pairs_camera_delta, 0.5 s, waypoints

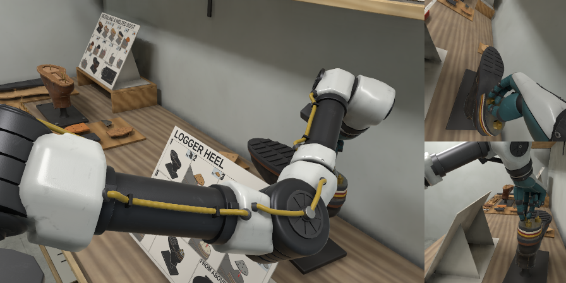R 237 59 855, -3 90 44, -18 -43 88, 10, tips 14 33 124, 25 61 127, 6 55 125, -10 41 62, -22 39 55. Base. Camera 658, 4 -90 -44

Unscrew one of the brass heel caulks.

position x=-3 y=+1 z=+0 rotation rx=-1.7 ry=+45.3 rz=+22.7 grip=+12 thumb thumb_x=+0 thumb_y=-5 thumb_z=+0 index index_x=-1 index_y=+4 index_z=-1 middle middle_x=+1 middle_y=+10 middle_z=+0 ring ring_x=+0 ring_y=-1 ring_z=+3 little little_x=+0 little_y=+0 little_z=+3 | base forward=+0 left=+0 turn_left=+0.0
